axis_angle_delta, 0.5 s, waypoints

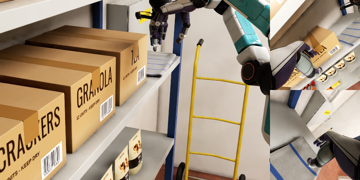R 285 -543 1379, -5 -2 -100, -41 -91 4, 56, tips 15 14 122, 21 84 123, 4 85 123, -12 85 119, -28 94 102. L 475 -120 1526, 10 -11 -99, -64 76 -15, 49, tips 15 -16 122, 21 -79 123, 4 -80 123, -12 -80 119, -28 -81 106. Camera 1100 907 1804, -42 -84 -35, -90 44 3

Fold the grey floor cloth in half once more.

right position: 0.1 -0.3 -0.2; rotation: 0.06 -0.17 -0.98 16.5; gripper: 4.3; thumb: 0.1 0.5 -0.1; index: 0.0 -0.3 0.0; middle: 0.0 -0.5 -0.1; ring: 0.0 -0.2 0.0; little: 0.0 -0.6 0.2
left position: 0.0 0.0 0.0; rotation: -0.08 0.55 -0.83 0.1; gripper: 4.9; thumb: 0.0 0.0 0.0; index: 0.0 0.0 0.0; ring: 0.0 0.0 0.0; little: 0.0 0.0 0.0
